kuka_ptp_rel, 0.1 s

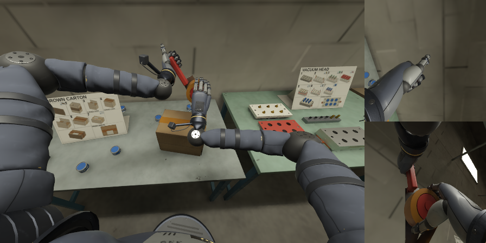R joints 71 17 -99 99 -43 -89 105, 627 24 1163, 97 6 -25, 26 -4 97, 96, tips 17 -13 122, 22 106 123, 4 104 125, -13 100 121, -28 100 105. L joints 107 34 -118 104 -10 -66 -120, 699 110 1318, 71 -55 44, -70 -63 33, 0, tips 66 -95 79, 22 -47 77, 5 -42 74, -12 -39 71, -28 -41 72. Torso joints 783. Base. Head 9 47. Camera 130 13 1494, 67 11 -73, 16 -99 0

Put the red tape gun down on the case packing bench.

R: GRIP(88.6)
R: SET_thumb({thumb_x -1.3, thumb_y -0.4, thumb_z 0.5})
R: SET_index({index_x -0.1, index_y -1.0, index_z 0.1})
L: SET_index({index_x 0.5, index_y -11.0, index_z 5.7})
L: SET_middle({middle_x 0.1, middle_y -9.2, middle_z 4.7})
L: SET_ring({ring_x -0.5, ring_y -9.1, ring_z 6.2})
L: SET_little({little_x -1.1, little_y -6.3, little_z 2.8})
